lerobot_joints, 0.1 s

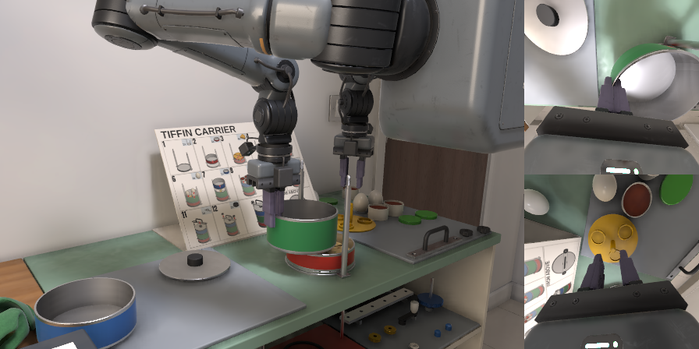R joints 93 43 -104 114 -78 -3 40, 426 -204 122, 0 0 -100, -87 -50 0, 30. L joints 98 33 -112 132 -72 -7 -2, 320 141 115, 0 0 -100, -14 -99 0, 4. Torso joints 480. Base. Camera -370 693 414, 78 -59 -23, -60 -80 1
{"right_j1.pos": 92.9, "right_j2.pos": 43.2, "right_j3.pos": -104.2, "right_j4.pos": 113.7, "right_j5.pos": -77.8, "right_j6.pos": -3.0, "right_j7.pos": 39.9, "right_grip.pos": 32, "left_j1.pos": 97.7, "left_j2.pos": 33.5, "left_j3.pos": -112.4, "left_j4.pos": 131.8, "left_j5.pos": -72.3, "left_j6.pos": -7.0, "left_j7.pos": -2.3, "left_grip.pos": 4, "t1.pos": 480.4, "forward.pos": 0.0, "left.pos": 0.0, "turn_left.pos": 0.0}

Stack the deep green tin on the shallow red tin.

{"right_j1.pos": 92.6, "right_j2.pos": 43.1, "right_j3.pos": -104.4, "right_j4.pos": 113.4, "right_j5.pos": -77.5, "right_j6.pos": -3.3, "right_j7.pos": 39.7, "right_grip.pos": 32, "left_j1.pos": 97.4, "left_j2.pos": 29.5, "left_j3.pos": -112.3, "left_j4.pos": 130.8, "left_j5.pos": -71.1, "left_j6.pos": -7.1, "left_j7.pos": 0.1, "left_grip.pos": 0, "t1.pos": 484.1, "forward.pos": 0.0, "left.pos": 0.0, "turn_left.pos": 0.0}
